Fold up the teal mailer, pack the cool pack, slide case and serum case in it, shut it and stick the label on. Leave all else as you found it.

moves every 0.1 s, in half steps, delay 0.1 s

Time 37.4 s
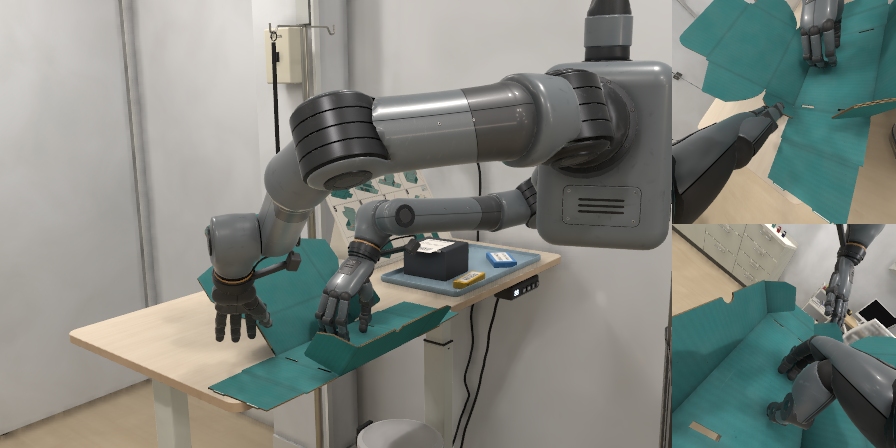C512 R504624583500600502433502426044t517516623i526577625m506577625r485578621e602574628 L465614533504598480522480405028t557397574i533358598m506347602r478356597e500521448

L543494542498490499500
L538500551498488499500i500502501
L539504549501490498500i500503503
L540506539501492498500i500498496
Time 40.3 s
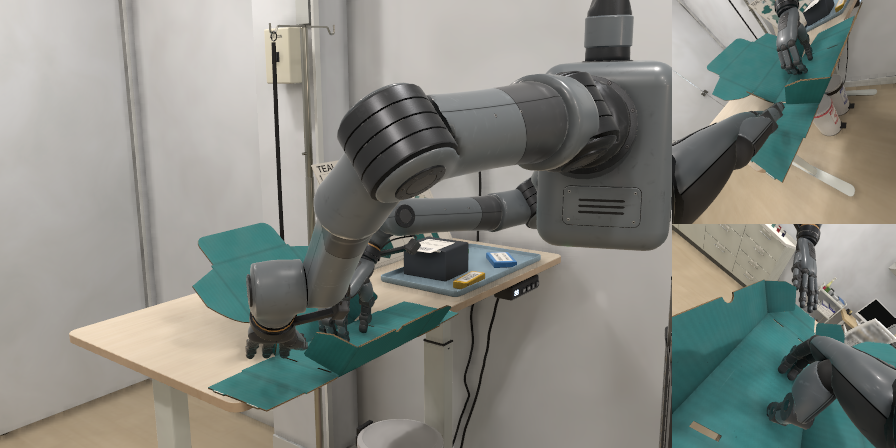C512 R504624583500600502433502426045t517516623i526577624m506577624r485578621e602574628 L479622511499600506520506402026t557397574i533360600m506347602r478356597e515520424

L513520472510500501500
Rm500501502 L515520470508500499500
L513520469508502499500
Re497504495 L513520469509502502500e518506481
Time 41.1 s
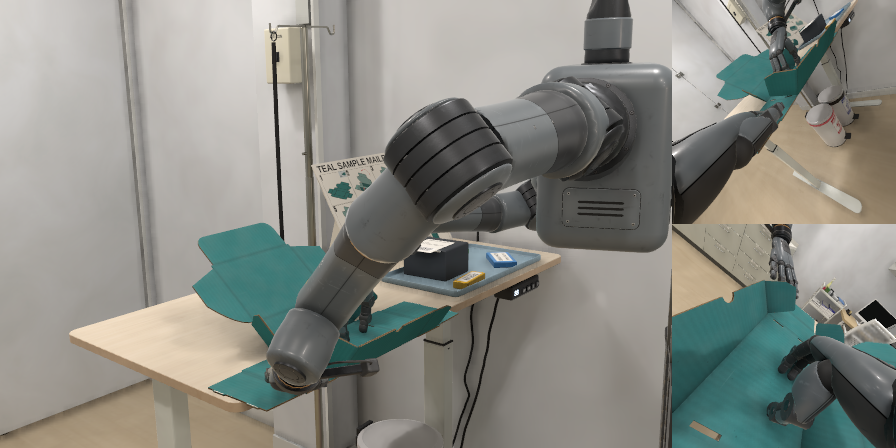C512 R504624583500600502433502426044t517516623i526577625m506577625r485578621e602575628 L487630497496598521518522404026t557397574i533360600m506347602r478356597e528526414

L522546461514504502500
L524564460516504503500
L503574481e542586497
L475574511503500500500e517592520
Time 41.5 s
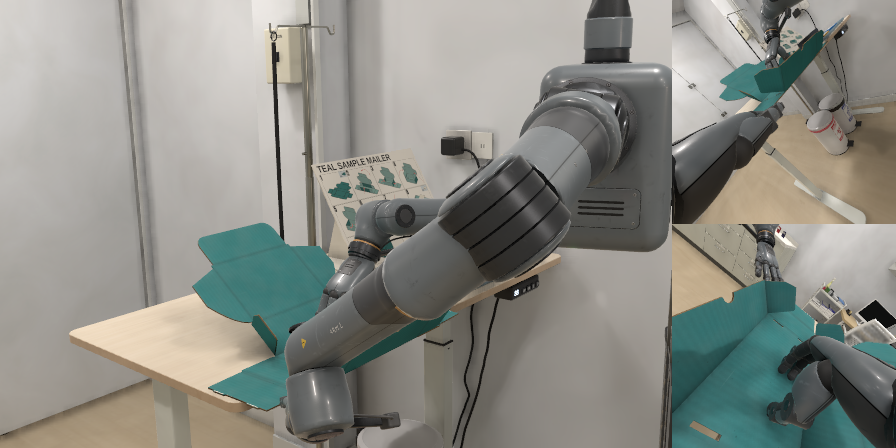C512 R504624583500600502433502426044t517516623i526577625m506577625r485578621e602575628 L490641491495595530516531406026t557397574i533360600m506347602r478356597e538541410

L448550540e482568537
Ri501508501m500502501 L434516556e457536542
L451482542e463498521
L481462516e485472495
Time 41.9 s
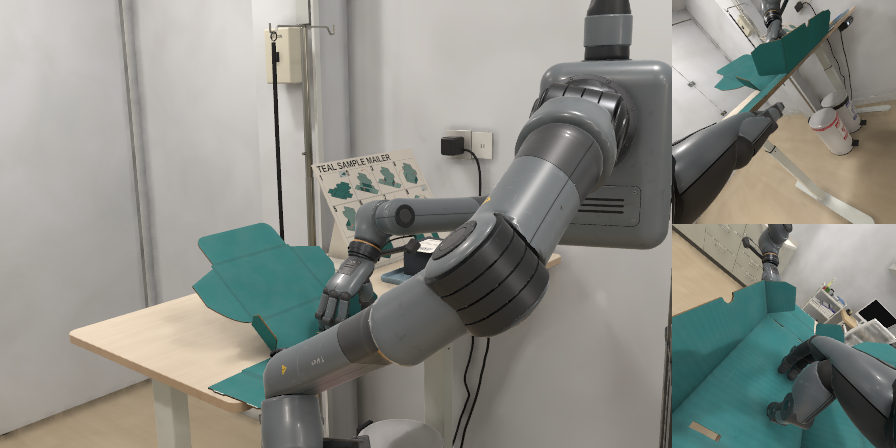C512 R504624583500600502433501426044t517516623i526577625m506577625r485578621e602574628 L479645501495595530516530406026t557397574i533360600m506347602r478356597e532550417

L494454500e496462486
L493454502m500500499e499462486
L482456503500506500500m500499499e492468494
L469456500498512499500
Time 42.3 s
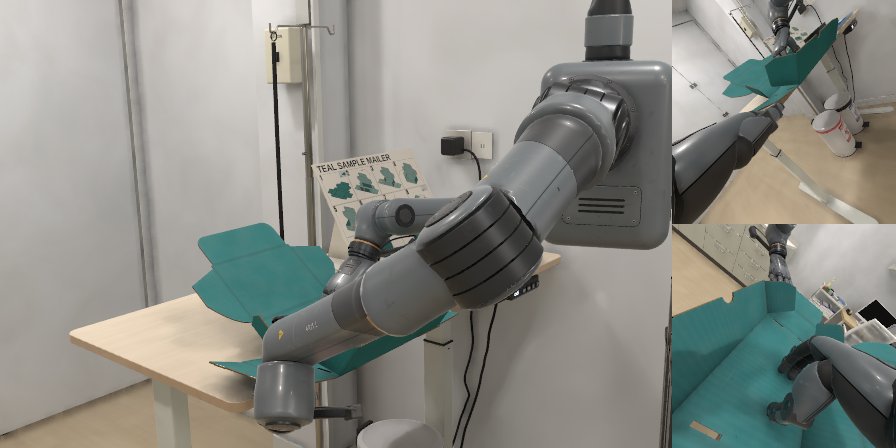C512 R504624583500600502433502426045t517516623i526577625m506577625r485578621e602574628 L478635500495595530514530406026t557397574i533360600m506348602r478356597e531542415

L460454500496520499500
L461450506493528499500m500499498
L481446526491526498500m500500499
L508442546488522498500i501496494m500501500
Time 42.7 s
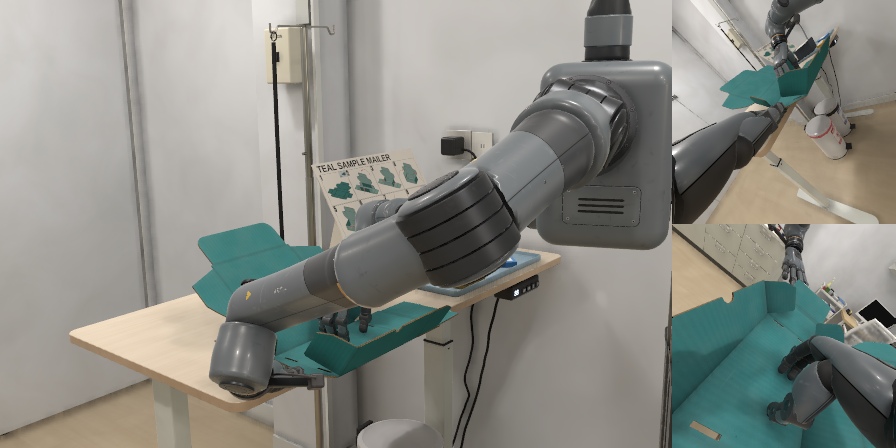C512 R504624583501600502433502426044t517516623i526576625m506577625r485578621e602574628 L473622503501597524495524403026t557397574i533361601m506347601r478356597e526538418

L526454562487524500500i501495493
L531470571489528501500e468490525
L530492578486532501500i501495493e457506542
L526508580482536503500i501496493e451518555
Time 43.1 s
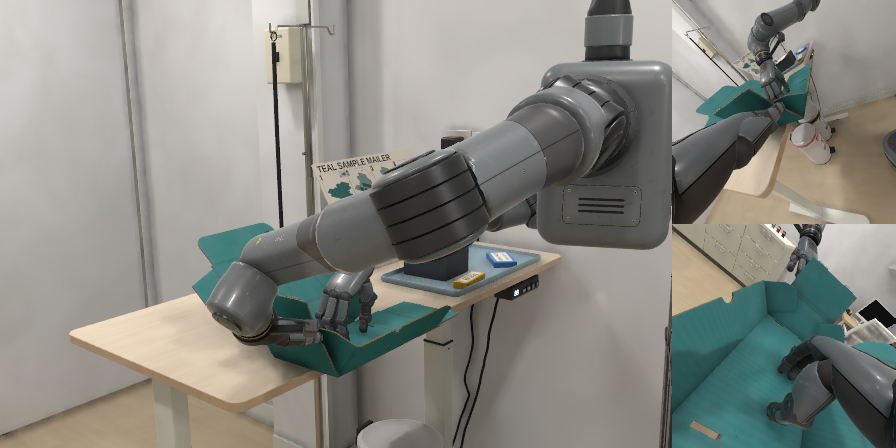C512 R504624583500600502433502426044t517516623i526577625m506577625r485578621e602574628 L480616516503599515477515404027t557397574i533358598m506348601r478356597e518536423

L519514574482536506500i500497495
L510518556485530505500i500502500
Ri501508500 L492510501496502502500i500501499m500501501
L474498441508476496500i500501500m500501502
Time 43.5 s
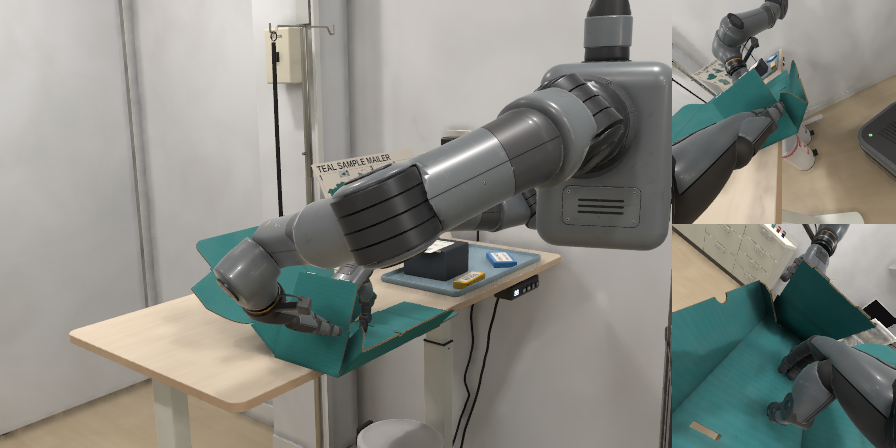C512 R504624583501600501433501426045t517516623i526577625m506577625r485578621e602574628 L482618525503600507460508408028t557397574i533357595m506348601r478356597e512539431

Rm500501501 L457480411512470495500i500501501
L446460409511476496500i500502503m500499500
L443438425505486497500i500501502m500499499
L449424443i500500501e514454480
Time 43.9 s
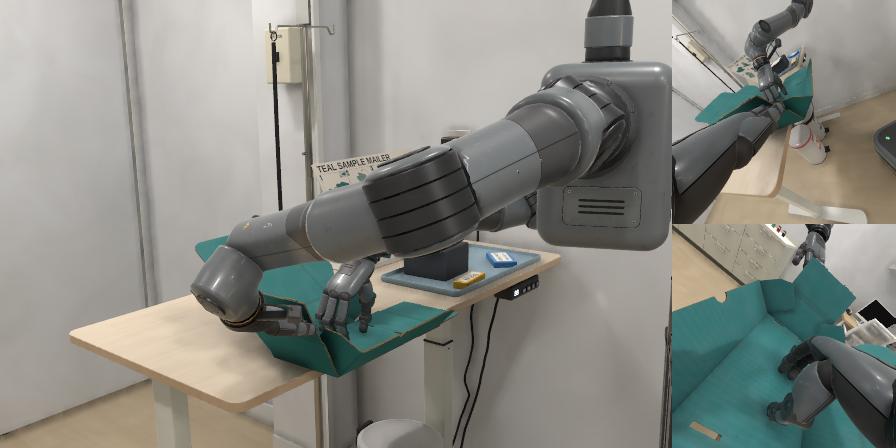C512 R504624583500600502433502426044t517516623i526577624m506577624r485578621e602574628 L472608507503599516477516404027t557397574i533358597m506347602r478356597e521532420

Ri501508501 L468448470i500499500e505466491
L485482490
hold
hold
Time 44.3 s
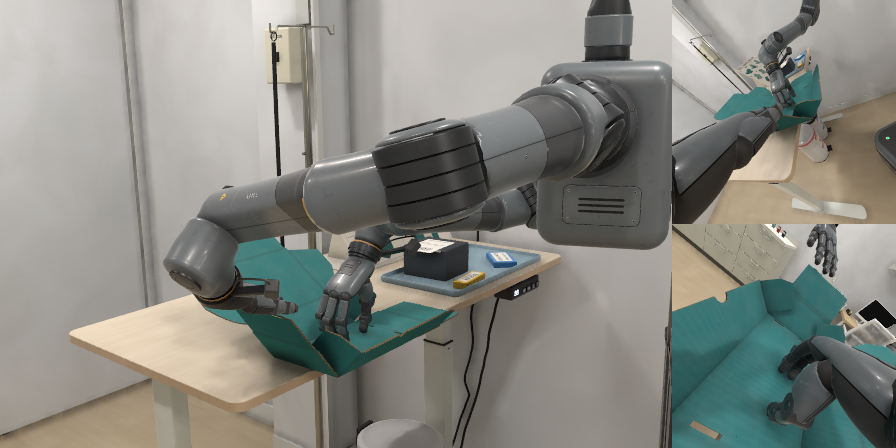C512 R504624583500600502433502426045t517516623i526577624m506577624r485578621e602574628 L469601502504599516477516404028t557397574i533357597m506347601r478356597e521527419

hold
hold
L496504505
Ri501508502
hold
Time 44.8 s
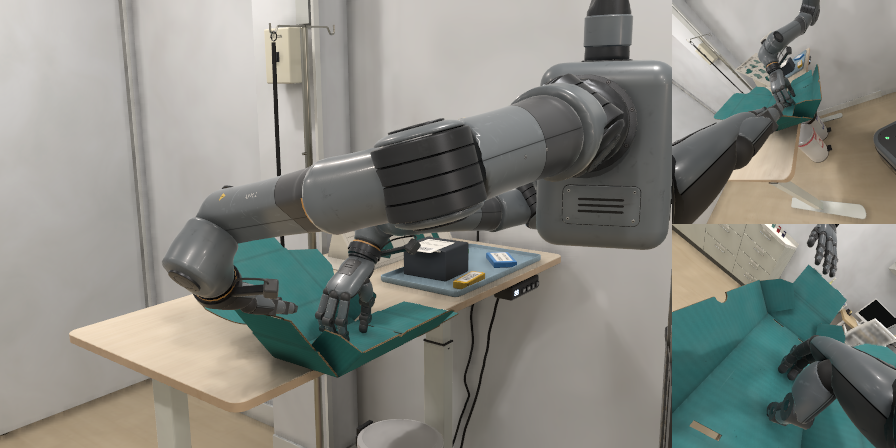C512 R504624583500600502433502426045t517516623i526577624m506577624r485578621e602574628 L469601503504599515477516404028t557397574i533357597m506347601r478356597e521527420

hold
hold
Rm500500501
Ri501508500 L496488502
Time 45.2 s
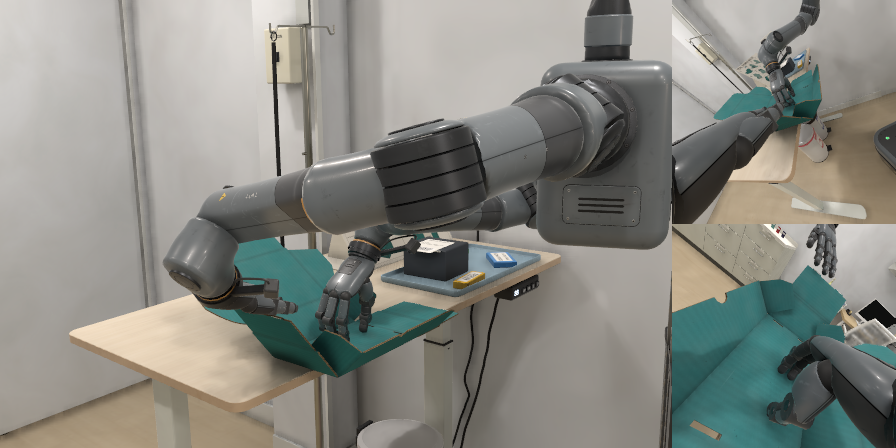C512 R504623583501600501433501426045t517516623i526577625m506577625r485578621e602574628 L469601503504599515477516404028t557397574i533357597m506347601r478356597e521527420

L495458503
L495450503
L496474502500500500500
hold
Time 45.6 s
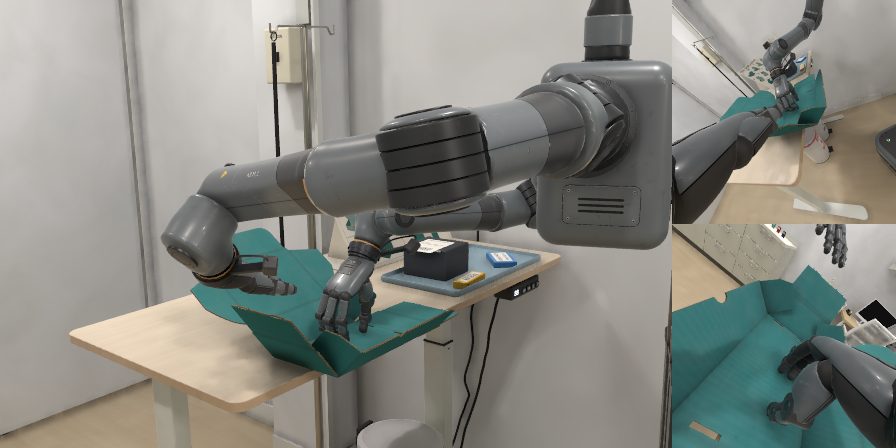C512 R504624583500600502433502426045t517516623i526577625m506577625r485578621e602574628 L469593503503599515477516404028t557397574i533357597m506347601r478356597e522524418

hold
hold
Lt509505502i499504504m500502502r500501501
Lt522527516i498514514m500511510r501505505
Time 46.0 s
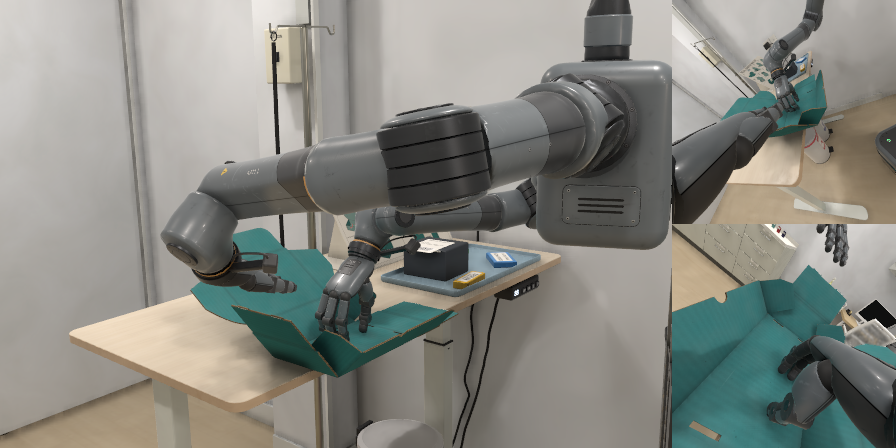C512 R504624583500600502433502426044t517516623i526577625m506577625r485578621e602574628 L469593503503599515477516404028t559397574i533358598m506347602r478356597e522524418

Lt518556535i497524520m500527519r501512511
Lt488581545i497530520m500538519r503526519
Lt443590533m500530511r503529518
Lt446560517i499513507m500518505
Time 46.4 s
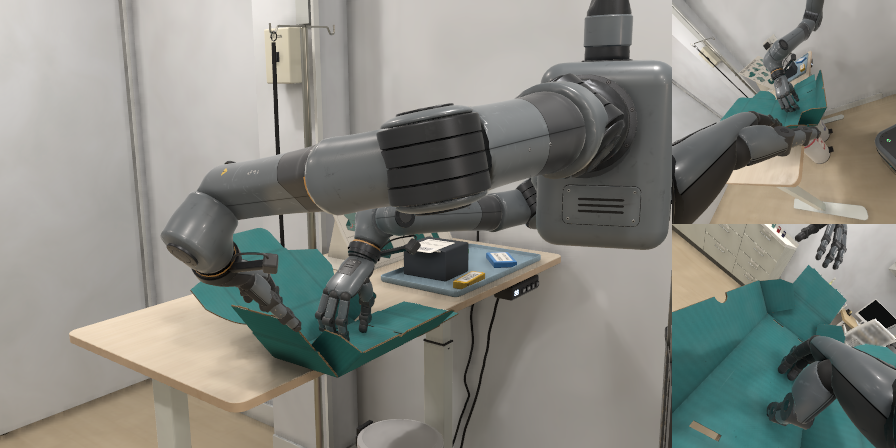C512 R504624583500600502433502426044t517516623i526577625m506577625r485578621e602574628 L469593503503599515477516404074t558478622i530389621m506385623r481380616e522524418

Rm500501500 Lt461534500m500508501r501513505
Lt486514496m500504501
Ri501509500 Lt493507498
R503500505501500490500t500498500i501511500m500503501r500502500 L505492528499502502500
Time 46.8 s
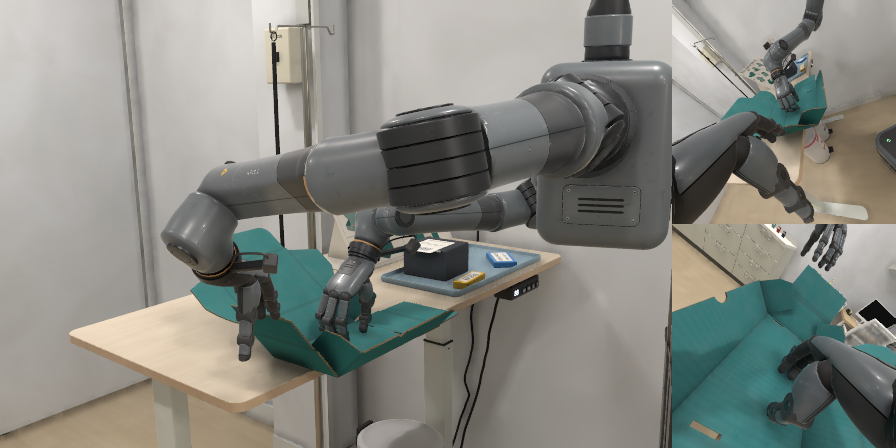C512 R504624583501600502433502426045t517516623i526577624m506578624r485578621e602574628 L469593503503599515477516404096t519512622i529394623m506393624r482393621e522524418

R502458507496500486500m500503501 L523478569498508506500
R496416505492502488500i500502500 L535476598495512509500
R498396506489502488500i499494500m500500499 L540486610497512510500e462514539
R503404521488500487500i499492500m500499499e479474519 L540496613497510510500e457518547
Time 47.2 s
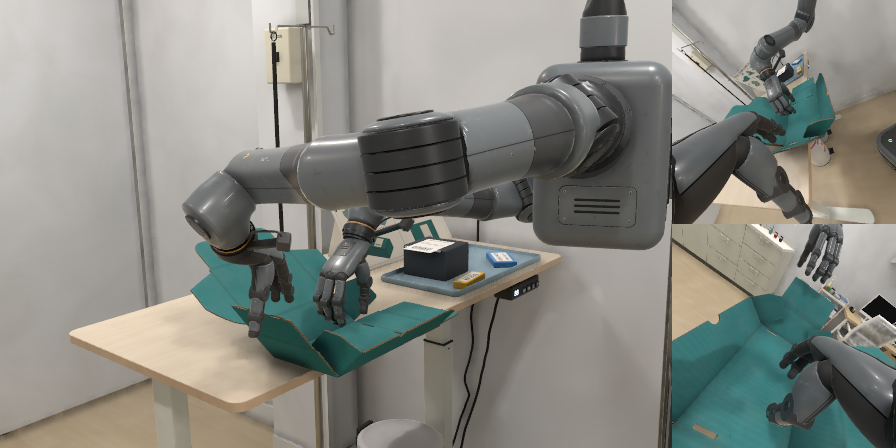C512 R504609584509599495433503426052t517515623i527585625m506580625r485579621e599570631 L475590522499599512470512405096t517513622i529394623m506393625r482393621e516526424

R502418544485500487500 L540500613497510510500e454526558
R504446569485500487500 L538502613497512510500e454526563
R506472592485500487500 L536502615497512510500e455522572
R510490606486500488500 L539510615497512510500
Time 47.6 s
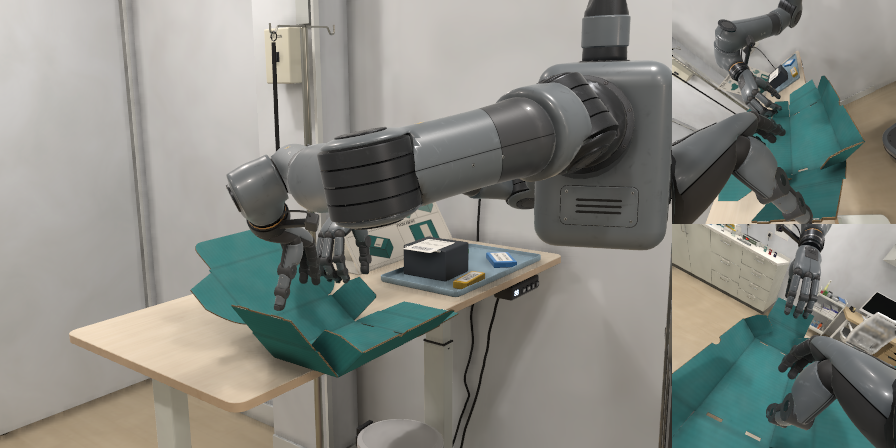C512 R505596597519597485433501426049t517514623i526579625m506579624r485579621e598564636 L483590546493599509461506408096t517513622i529394623m506393625r482393621e506531438

R510496606486500488500 L539522609498512512500
R509498576491500492500 L532554583497512513500
R503498531 L521588547497512513500
R499514504501500498500 L513612522498512512500
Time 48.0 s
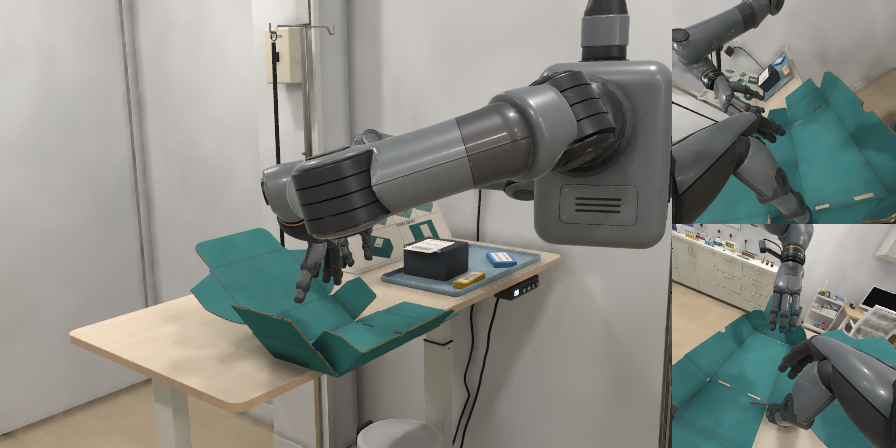C512 R507595614523595478433499426049t517514623i526579625m506579624r485579621e598561638 L490601565485599507452499412096t517513622i529394623m506393625r482393621e501539455

R495538496 L509618508498512509500e507548532
R494558498 L507602501498510509500e506536524
R493566499 L501568498
R497554500 L500542500
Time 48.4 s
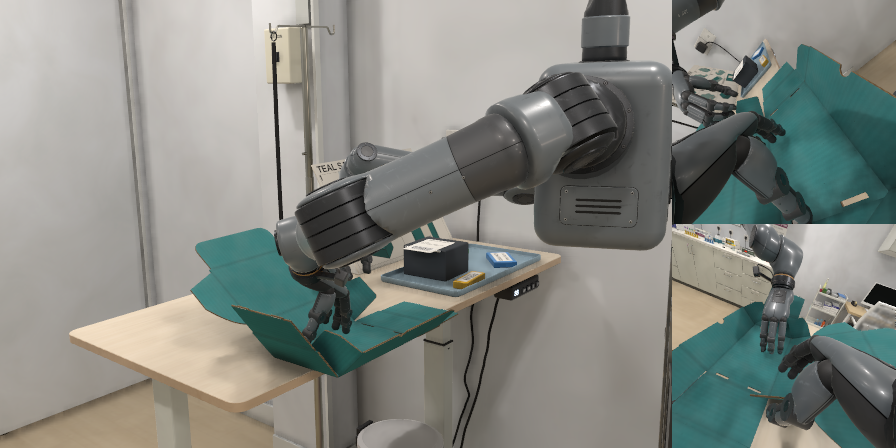C512 R506606613524594478433500426049t517514623i526579625m506579624r485579621e597564635 L491621567480598507447495415096t517513622i529394623m506393625r482393621e502547460

R498530499 L501530498
R500510497 L501522496
hold
hold
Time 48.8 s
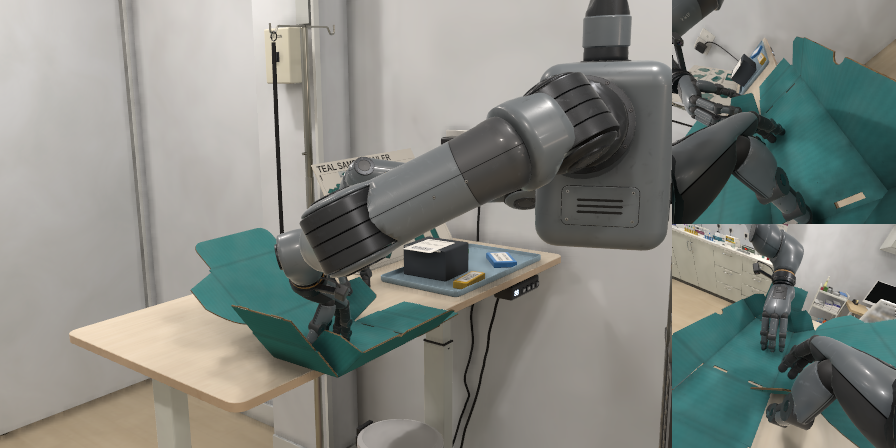C512 R506610612524595478433500426049t517514623i526579625m506579624r485579621e596566634 L491623567480598509447498415096t517513622i529393623m506393624r482393621e503549460

R499502504
hold
hold
Li500502500
R499500504
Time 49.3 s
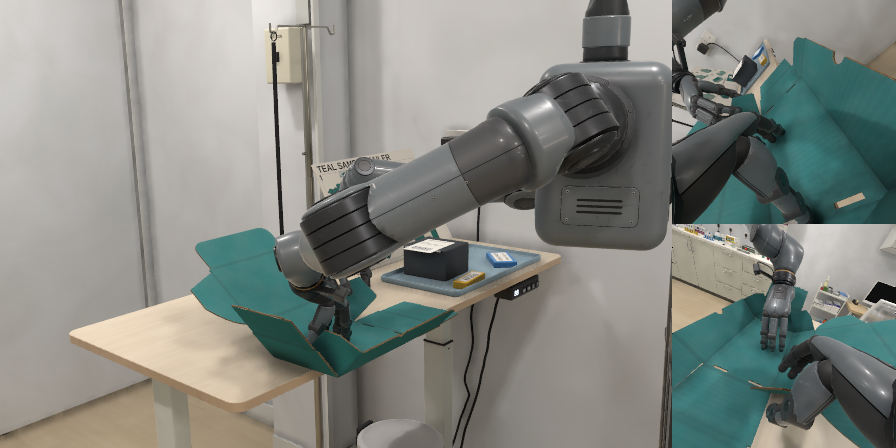C512 R506610612524595478433500426049t517514623i526579625m506579624r485579621e597566634 L491624567481598510447498415096t517513622i529393623m506393624r482393621e503549460

Li500502501
Li500503501
Li500504501
Li500505501
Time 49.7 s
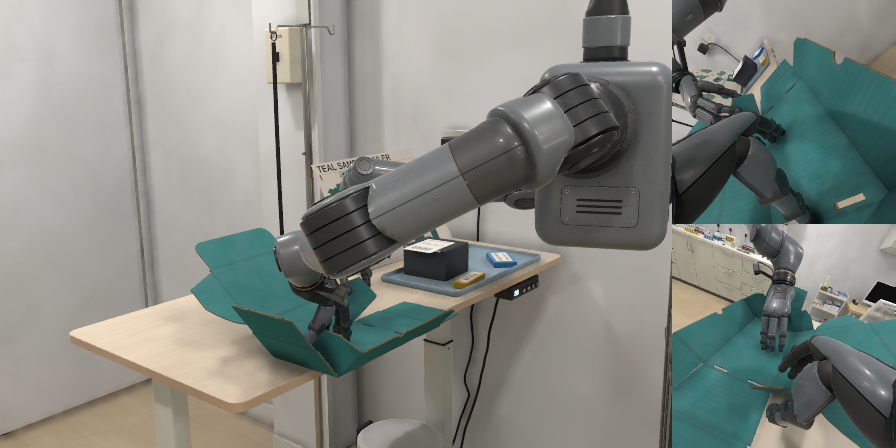C512 R506610613524595478433500426049t517514623i526579625m506579624r485579621e597566634 L491624567481598510447498415096t517513622i529393623m506393625r482393621e503549460

Li499506502
Li499507502
Rt500501500i500499500m500499500r500499500 Li499509503
R497502500t500505500i500495500m500495500r500495500 Li499510503
R497502497 Li499511503
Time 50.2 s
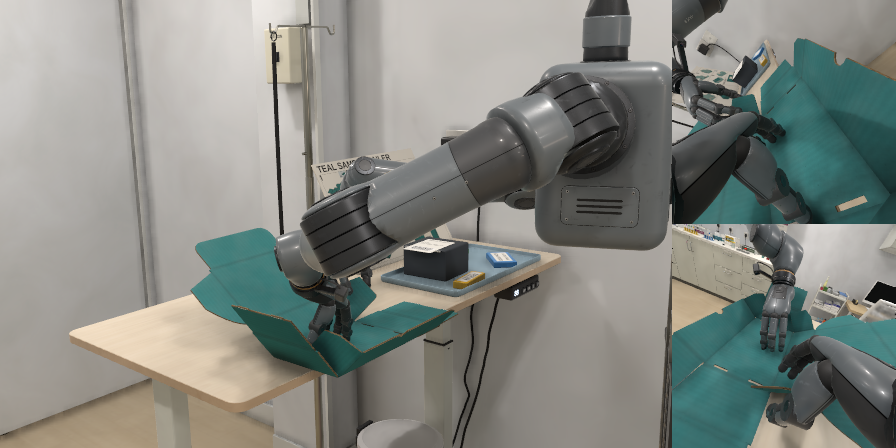C512 R506610613524595478433500426046t517516623i526578625m506578624r485578621e597566634 L492623567481598510447499415096t517513622i529396624m506393625r482393621e503549460

R495502496i500495500m500495500r500495500 Li499512503
R493500496t500504500i500495500m500496500r500495500 Li499512503
R493500496i500495500m500496500r500495500 Li499513503
R494502495t500503500i500495500m500496500r500495500
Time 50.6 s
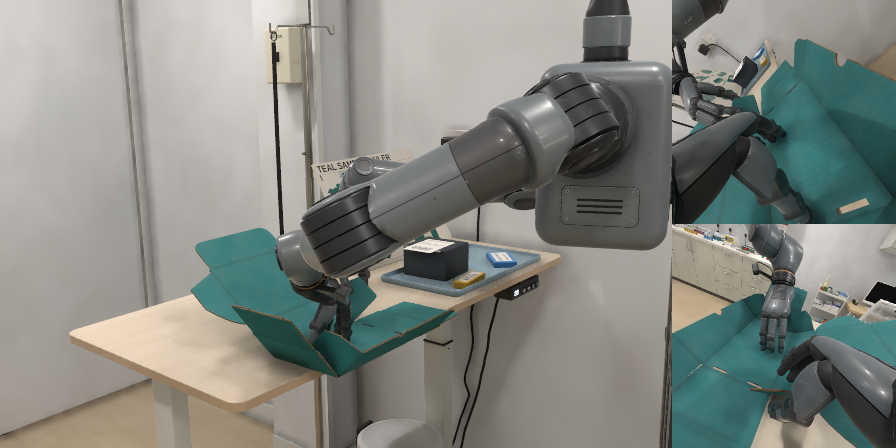C512 R505610612524595478433500426034t517521623i526571625m506572624r485571621e596566634 L492623568481598510447499415096t517513622i529397624m506393625r482393621e503549460

R494502495t500503500i499495500m500496500r500495500
R493502496t500504500i499495500m500496500r500495500
R493502496t500504500i499495500m500496500r500495500
R494502495t500504500i499494500m500496500r500495500
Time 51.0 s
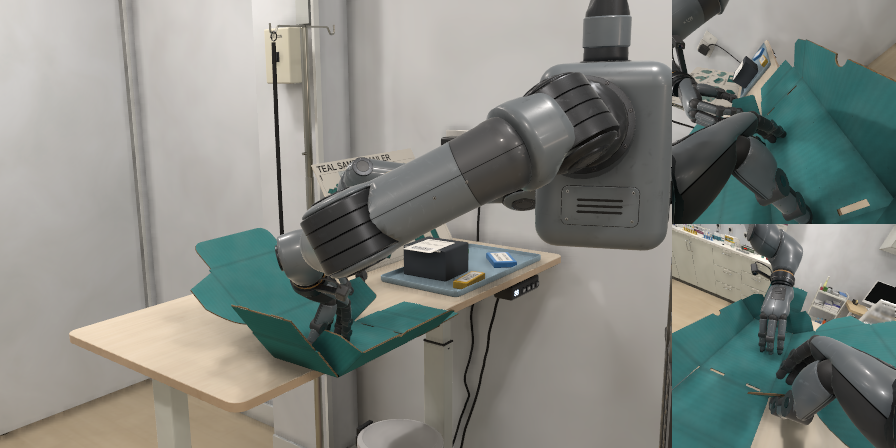C512 R504610611524595478433500426025t517524623i525565625m506567624r486565621e595566634 L492623568481598510447499415096t517513622i529398625m506393625r482393621e503549460

R494500495t500504500i499494500m500496500r500494500
R494500495t500504500i499494500m500496500r500494500
R494502495t500504500i499494500m500496500r501494500
R493502496t500505500i499494500m500496500r501494500
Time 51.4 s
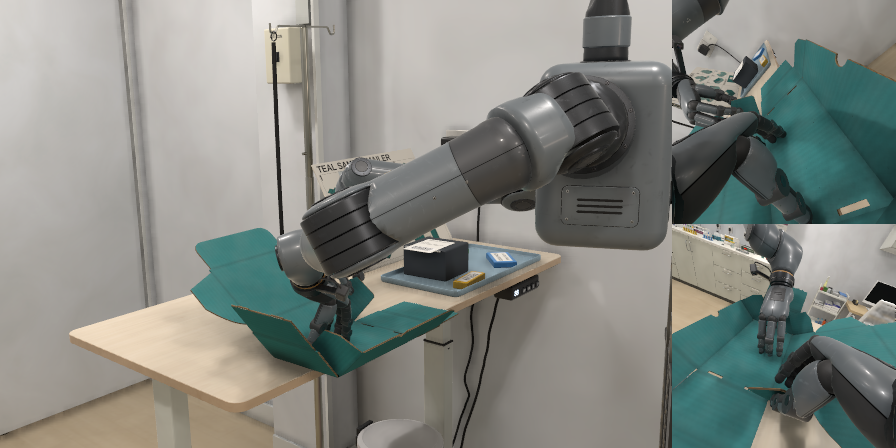C512 R503610609524595478433500426015t517529624i524558625m506562624r486558621e594566633 L492623568481598510447499415096t517513622i529398625m506393625r482393621e503549460

Rt500505500i499494499m500495500r501494500
Rt500505500m500495500
Rt499500500m500495500r500499499
R497502500i500499500m500495500r500499499
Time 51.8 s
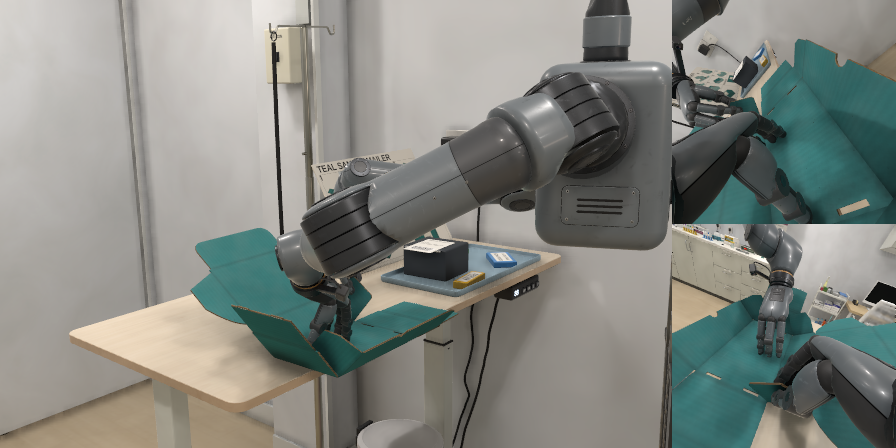C512 R503610609524595478433500426006t517532624i524552624m506556624r487554622e594566633 L492623568481598510447499415096t517513622i529398625m506393625r482393621e503549460

Rm500495500
R497504500t501513497i500496498m500499499r500498499
R497508500t503527491i499488495m500496497r500496498
R499512502t505537482i499482490m500493495r500495498 L495518490
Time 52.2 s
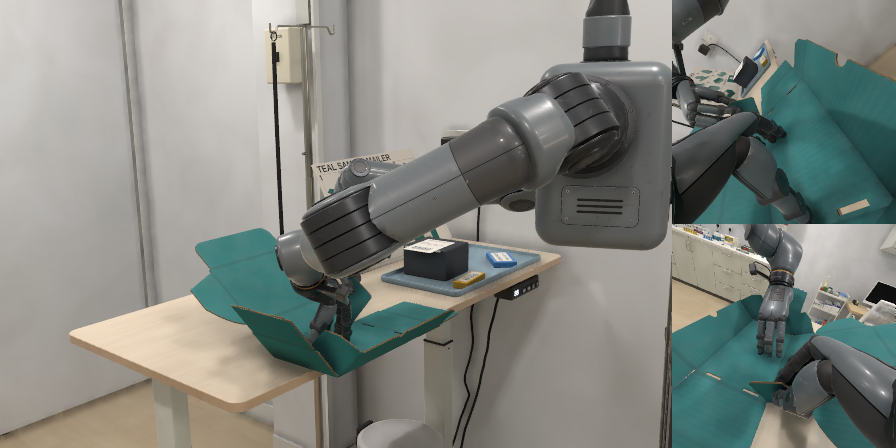C512 R503610609524595478433500426000t517536623i524550624m506553624r487554621e594566633 L492623568481598510447499415096t517513622i529398625m506393625r482393621e503549460

R499512502i499482490m500491495r500494497 L496486489
R500512500t505533483i498480489m500490495 L499440489
L500394497i500500501
Ri498479489 L504376495i501488497
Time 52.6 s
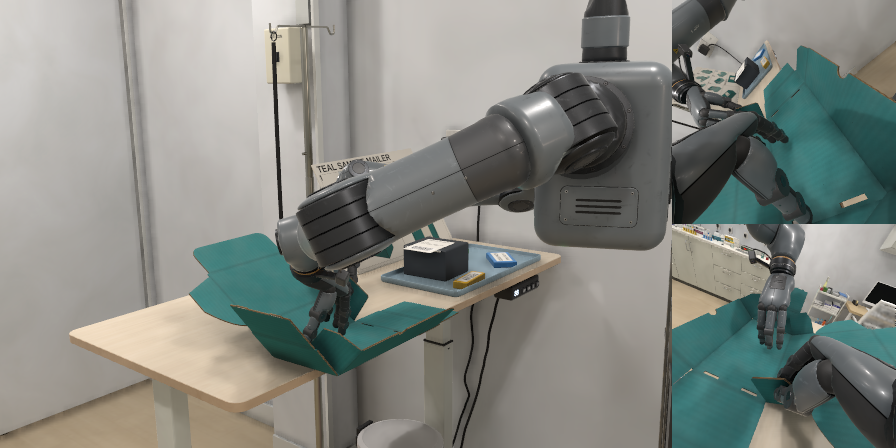C512 R502611609524595478433500426000t516538622i524550624m506552623r487553620e593567633 L492611566480598508447496415096t517513622i528408627m506393625r482393621e501544457

R504512501m500491495 L495386478502486491500i501487497
L482408453508468481500i501490497e513454429
L470442433513452472500e530466410
L464472419517440465500e546478400
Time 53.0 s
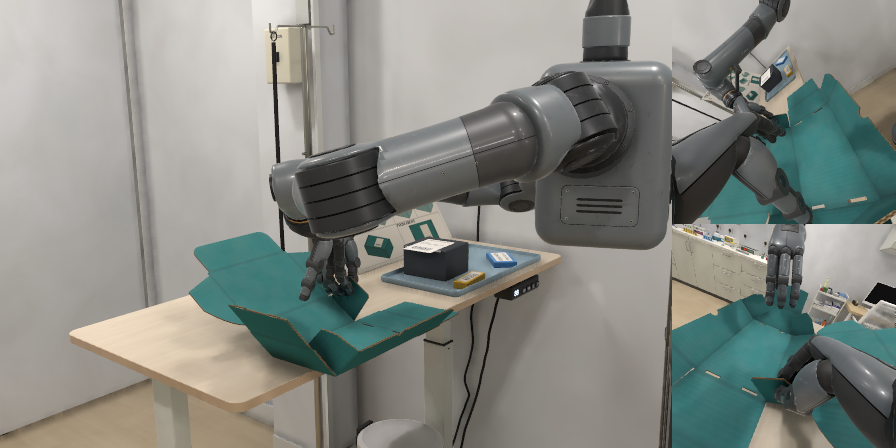C512 R502611609524595478433499426000t516538622i524550624m506552623r487553620e593566633 L489590555492599512473509404096t517513622i529397624m506393625r482393621e504534444

L462490412520436462500e557478399
L462496415521436463500
L462496415521434463500
L463496414518436463500
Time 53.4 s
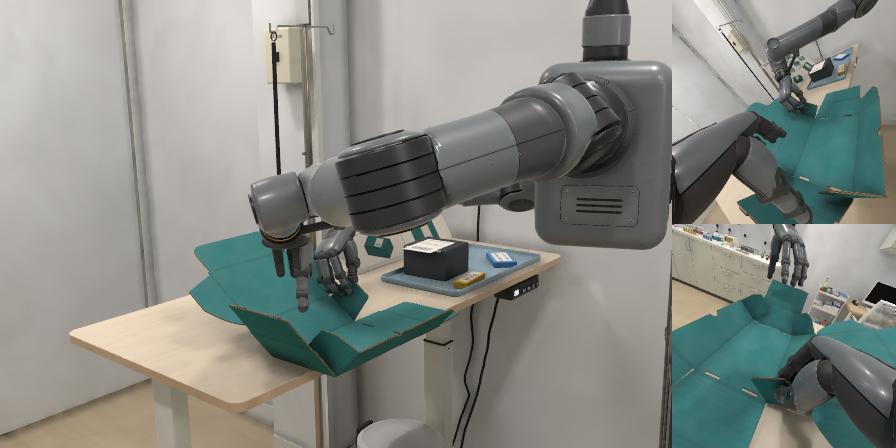C512 R502611609524595478433499426000t516538622i524550624m506552623r487553620e593566633 L482589539509596526519524405096t517513622i529397625m506393625r482393621e517528424

L463496411518436463500
L465498412520436464500
L464518409517446470500
L463546405512460476500
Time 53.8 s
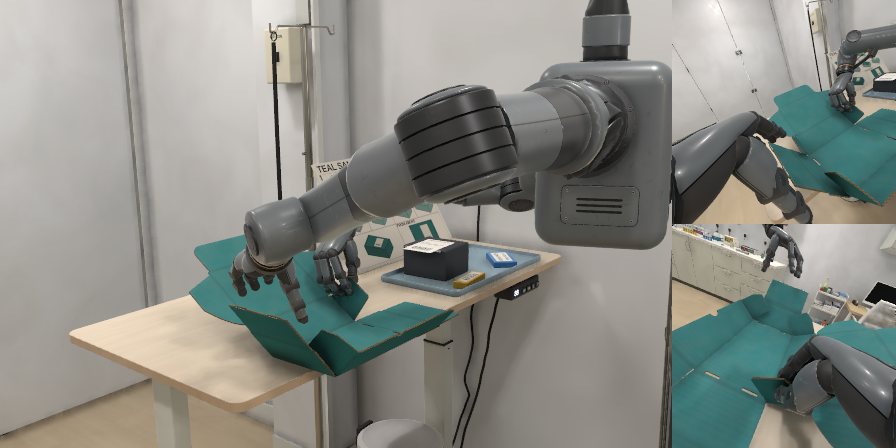C512 R502611609524595478433499426000t516538622i524550624m506552623r487553620e593566633 L475589519517587546565525428096t517513622i529397625m506393625r482393621e529518413

L481574426507474485500
L510596461
L517578483e501538498
L510532495
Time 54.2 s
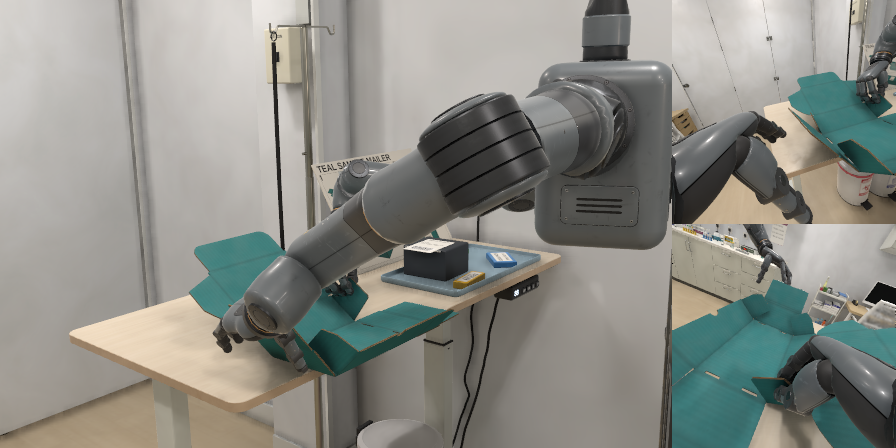C512 R502611609524595478433500426000t516538622i524550624m506552623r487553620e593566633 L474606509517584551575523437096t517513622i529397625m506393625r482393621e532524411

hold
hold
hold
hold
hold
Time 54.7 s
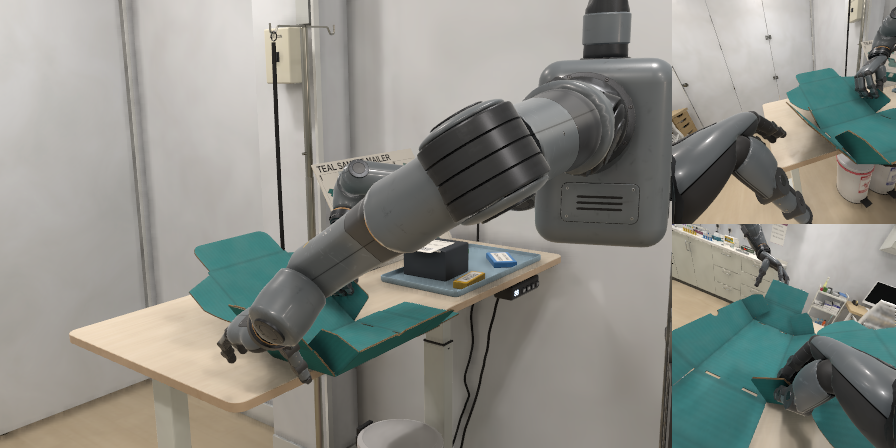C512 R502611609524595478433499426000t516538622i524550624m506552623r487553620e593566633 L475606509517584551574523437096t517513622i529397625m506393625r482393621e532524411

L502498501
hold
hold
R504512498504504501500 L502502507
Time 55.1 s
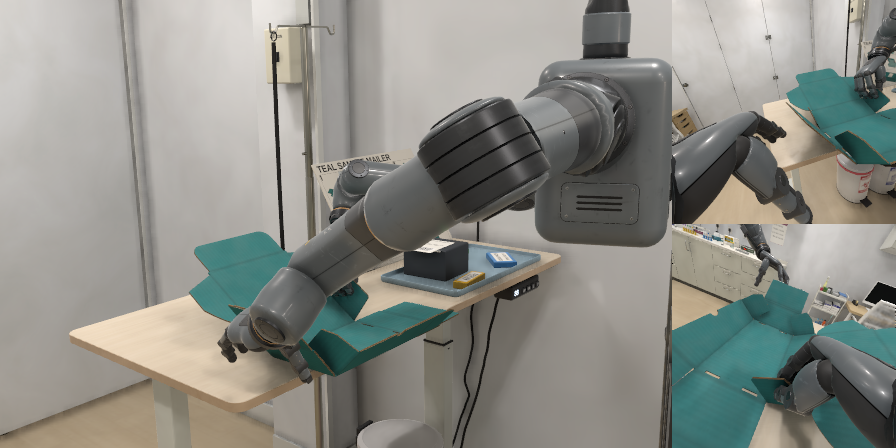C512 R502611609524595478433499426000t516538622i524550624m506552623r487553620e593566633 L475606509517584551574523437096t517513622i529397625m506393625r482393621e532523411

R508512494506508505500 L505502515
R509512492506508505500 L509500523500502500500
R509512492506506505500i498478488m500492496e514508499 L511498525e472470521
R509512492506508505500e527512502 L509498518e469458524
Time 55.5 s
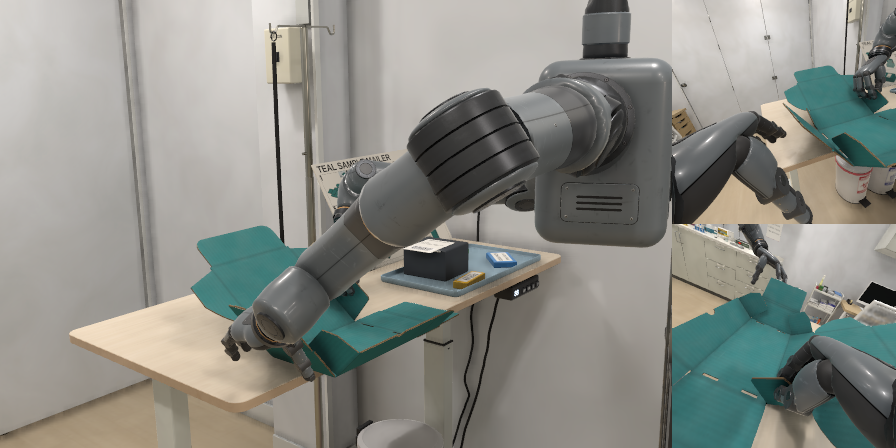C512 R503610608519596481430500429000t516538622i524550624m506552623r487553620e598567633 L477606512518584551573523436096t517513622i529397625m506393625r482393621e528519414

R508514494508508506500 L504498514500500500500e476464522
R509514492506508505500 L508500515
R512514489509510505500 L516496521499500504500
R513516488512510508500 L520490522497498510500
